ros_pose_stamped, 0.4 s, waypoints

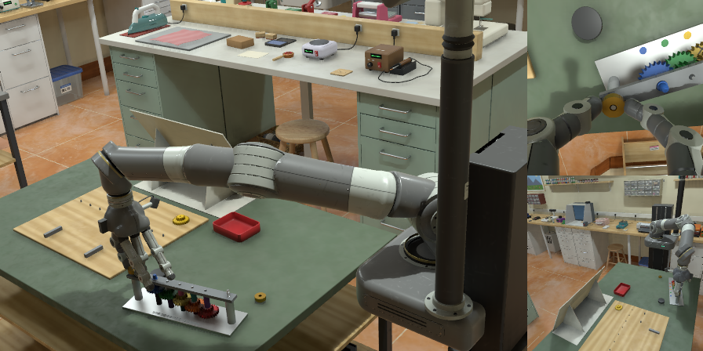R 696 336 111, 0 0 -100, -99 12 0, 24, tips 0 -27 176, 30 122 160, 0 20 179, -30 125 157. Base. Camera -591 1182 1042, 63 -65 -43, -74 -66 -8
pose: {position: {x: 0.6957, y: 0.3363, z: 0.1105}, orientation: {x: -0.662, y: 0.750, z: 0.001, w: 0.000}}
gripper: {position: 0.0236}
thumb: {thumb_x: 0.0000, thumb_y: -0.0269, thumb_z: 0.1761}
index: {index_x: 0.0303, index_y: 0.1218, index_z: 0.1596}
middle: {middle_x: 0.0000, middle_y: 0.0200, middle_z: 0.1787}
ring: {ring_x: -0.0303, ring_y: 0.1247, ring_z: 0.1571}
base: {forward: 0.0000, left: 0.0000, turn_left: 0.000}

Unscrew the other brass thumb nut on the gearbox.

pose: {position: {x: 0.6966, y: 0.3349, z: 0.1105}, orientation: {x: -0.850, y: 0.527, z: 0.000, w: -0.001}}
gripper: {position: 0.0057}
thumb: {thumb_x: 0.0000, thumb_y: -0.0098, thumb_z: 0.1705}
index: {index_x: 0.0303, index_y: 0.1108, index_z: 0.1684}
middle: {middle_x: 0.0000, middle_y: -0.0028, middle_z: 0.1689}
ring: {ring_x: -0.0303, ring_y: 0.1121, ring_z: 0.1667}
